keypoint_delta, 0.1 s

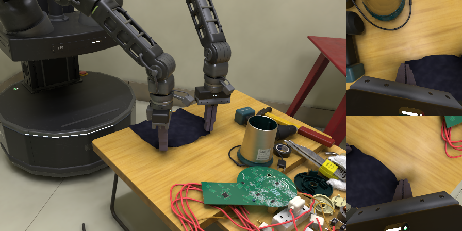R 8 603 843, 8 100 0, -10 1 -100, 1. L 160 603 970, 1 100 -4, -97 0 -25, 2. Camera 937, 3 50 86, 100 -6 0

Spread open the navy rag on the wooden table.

R506509492501500495501500504 L506509492505500501496500499
